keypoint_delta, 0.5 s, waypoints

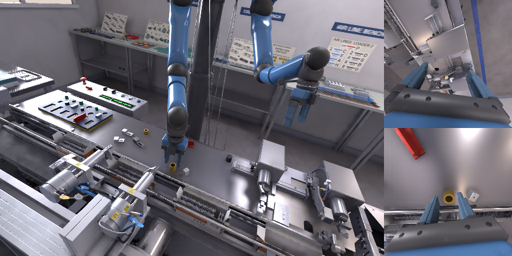R -8 580 561, 0 100 0, 96 0 -27, 44. L 437 339 591, 3 98 -21, 82 10 56, 94. Base. Camera 1523, 7 58 81, 99 -12 0

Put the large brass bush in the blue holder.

R501501498500500500500499500 L499500501 B500500500
